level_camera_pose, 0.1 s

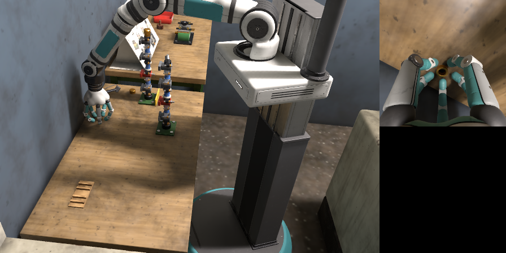R -351 922 1279, 0 100 0, -34 0 -94, 41, tips 0 -29 146, 27 -9 147, 17 23 147, -17 23 146, -27 -9 147. Base. Camera 937, 3 60 80, 100 -6 0
R412730570500600500466500406041t500500500i500500500m500500500r500500500l500500500 B500500500

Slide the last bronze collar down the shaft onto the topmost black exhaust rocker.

R412730570500600500466500406033t500505500i495502500m497496500r503497500l505502500
